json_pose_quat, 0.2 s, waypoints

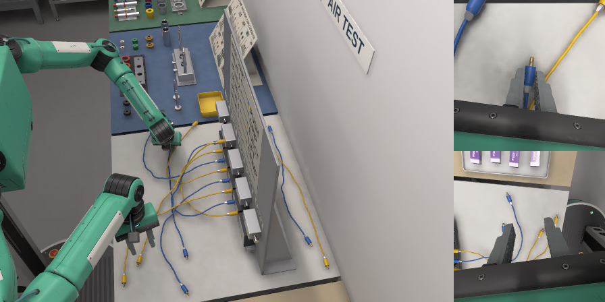R 432 -349 334, 5 -16 -99, -97 -25 -1, 40. L 545 280 18, 11 46 -88, 98 -22 0, 14. Base. Camera 540 -935 1355, 13 64 -76, 98 -19 0
{"right": {"position": [0.432, -0.349, 0.334], "rotation": [0.050, 0.788, -0.609, 0.070], "gripper": 0.040}, "left": {"position": [0.545, 0.280, 0.018], "rotation": [0.151, -0.756, -0.607, -0.191], "gripper": 0.014}, "base": [0.000, 0.000, 0.000]}

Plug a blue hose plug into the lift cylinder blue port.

{"right": {"position": [0.433, -0.348, 0.334]}, "left": {"position": [0.542, 0.280, 0.014], "rotation": [0.152, -0.757, -0.607, -0.191], "gripper": 0.017}}
